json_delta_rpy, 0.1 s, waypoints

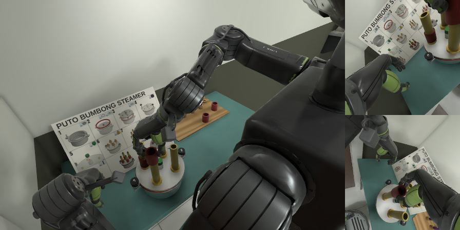R 322 198 1067, 0 0 -100, 80 60 0, 30, tips 15 24 125, 24 69 126, 6 69 126, -10 43 56, -22 42 51. L 369 369 972, 0 0 -100, -93 35 0, 41, tips 15 -19 124, 23 -75 125, 6 -75 125, -10 -40 66, -22 -39 60. Base. Camera 11 356 1470, 61 -49 -62, -66 -75 -6

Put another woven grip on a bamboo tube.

{"right": {"position": {"x": 0.0, "y": 0.0, "z": -10.0}, "rotation": {"roll": -0.3, "pitch": -0.5, "yaw": 0.0}, "grip": 0.16, "thumb": {"thumb_x": 0.0, "thumb_y": 10.0, "thumb_z": -2.0}, "index": {"index_x": -1.6, "index_y": -5.6, "index_z": -1.2}, "middle": {"middle_x": 0.7, "middle_y": -4.9, "middle_z": -1.8}, "ring": {"ring_x": -0.1, "ring_y": 0.3, "ring_z": -0.2}, "little": {"little_x": 0.4, "little_y": 0.0, "little_z": 0.0}}, "left": {"position": {"x": 0.2, "y": -0.3, "z": 0.5}, "rotation": {"roll": 0.1, "pitch": -0.1, "yaw": 0.6}, "thumb": {"thumb_x": 0.1, "thumb_y": 0.2, "thumb_z": 0.1}, "index": {"index_x": 0.0, "index_y": 0.9, "index_z": -0.5}, "middle": {"middle_x": -0.5, "middle_y": 0.0, "middle_z": 0.1}, "ring": {"ring_x": -0.1, "ring_y": -0.2, "ring_z": -1.3}, "little": {"little_x": 0.1, "little_y": 0.5, "little_z": -0.3}}, "base": {"forward": 0.4, "left": 0.6, "turn_left": 0.0}}
